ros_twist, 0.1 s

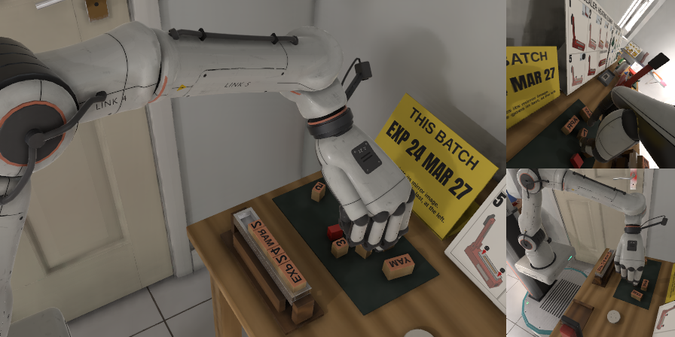R 654 6 815, 0 0 -100, 24 -97 0, 14, tips 21 41 177, 22 92 178, 8 62 106, -15 57 94, -30 55 85. Base. Camera 228 -416 1528, 33 63 -71, 88 -47 0

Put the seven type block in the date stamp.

twist: {linear: {x: -0.002, y: 0.001, z: -0.015}, angular: {x: 0.00, y: 0.00, z: 0.00}}
gripper: {position: 0.014}
thumb: {thumb_x: 0.000, thumb_y: 0.000, thumb_z: 0.000}
index: {index_x: 0.000, index_y: 0.000, index_z: 0.000}
middle: {middle_x: 0.000, middle_y: 0.000, middle_z: 0.000}
ring: {ring_x: 0.000, ring_y: 0.000, ring_z: 0.000}
little: {little_x: 0.000, little_y: 0.000, little_z: 0.000}
cmd_vel: {linear: {x: 0.000, y: 0.000}, angular: {z: 0.00}}
